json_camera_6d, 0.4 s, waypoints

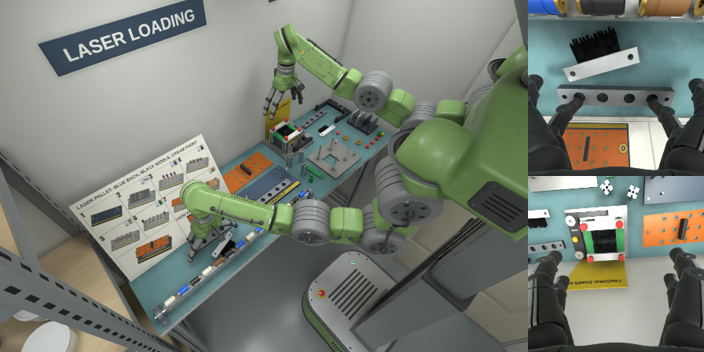R 74 -266 1056, 0 63 78, -77 50 -40, 126, tips 18 -74 147, 18 74 147, -18 74 147, -18 -74 147. L -177 211 926, 0 62 78, -75 52 -41, 126, tips 18 91 136, 18 -91 136, -18 -53 147, -18 54 147. Base. Camera 874, 0 -62 -78
{"right": {"position": [0.074, -0.266, 1.056], "rotation": [0.640, 0.600, -0.480, -0.769, 0.499, -0.400], "gripper": 0.126, "thumb": [0.018, -0.074, 0.147], "index": [0.018, 0.074, 0.147], "middle": [-0.018, 0.074, 0.147], "ring": [-0.018, -0.074, 0.147]}, "left": {"position": [-0.177, 0.211, 0.926], "rotation": [0.664, 0.585, -0.466, -0.748, 0.519, -0.415], "gripper": 0.126, "thumb": [0.018, 0.091, 0.136], "index": [0.018, -0.091, 0.136], "middle": [-0.018, -0.053, 0.147], "ring": [-0.018, 0.054, 0.147]}, "base": [0.000, 0.000, 0.000]}

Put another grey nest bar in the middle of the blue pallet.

{"right": {"position": [0.074, -0.266, 1.056], "rotation": [0.640, 0.600, -0.481, -0.769, 0.499, -0.400], "gripper": 0.126, "thumb": [0.018, -0.074, 0.147], "index": [0.018, 0.074, 0.147], "middle": [-0.018, 0.074, 0.147], "ring": [-0.018, -0.074, 0.147]}, "left": {"position": [-0.176, 0.218, 0.934], "rotation": [0.664, 0.585, -0.466, -0.748, 0.519, -0.415], "gripper": 0.126, "thumb": [0.018, 0.094, 0.134], "index": [0.018, -0.098, 0.133], "middle": [-0.018, -0.054, 0.147], "ring": [-0.018, 0.054, 0.147]}, "base": [0.000, 0.000, 0.000]}
